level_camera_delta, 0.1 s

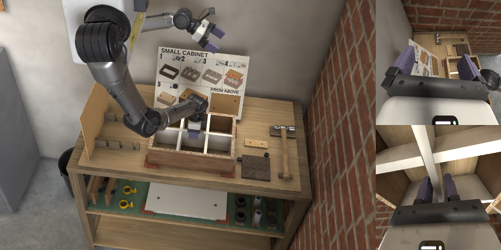R 97 1307 1189, 0 100 0, 11 0 99, 30. L 178 982 1414, 86 44 -24, -30 6 -95, 94. Base. Camera 1416, 4 73 69, 100 -5 0

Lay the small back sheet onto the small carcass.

R494466500500497500500 L500500500
